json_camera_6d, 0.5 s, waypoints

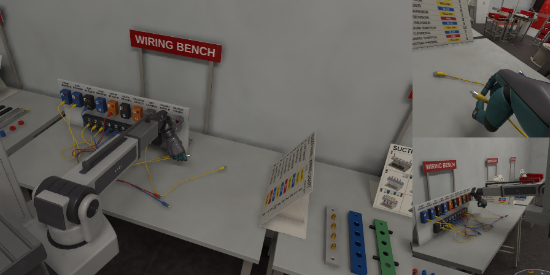R -102 98 1535, 33 60 73, 30 66 -68, 0, tips 18 35 104, 19 59 103, 7 33 77, -8 29 70, -18 31 62. Base. Camera 1047, 6 -81 -58
{"arm": {"position": [-0.102, 0.098, 1.535], "rotation": [0.895, -0.444, -0.037, 0.301, 0.664, -0.684], "gripper": 0.000, "thumb": [0.018, 0.035, 0.104], "index": [0.019, 0.059, 0.103], "middle": [0.007, 0.033, 0.077], "ring": [-0.008, 0.029, 0.070], "little": [-0.018, 0.031, 0.062]}, "base": [0.000, 0.000, 0.000]}

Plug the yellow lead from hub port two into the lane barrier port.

{"arm": {"position": [-0.158, 0.041, 1.493], "rotation": [0.894, -0.448, -0.029, 0.310, 0.663, -0.681], "gripper": 0.000, "thumb": [0.018, 0.041, 0.101], "index": [0.020, 0.052, 0.099], "middle": [0.007, 0.033, 0.070], "ring": [-0.008, 0.029, 0.064], "little": [-0.016, 0.031, 0.058]}, "base": [0.000, -0.001, 0.000]}
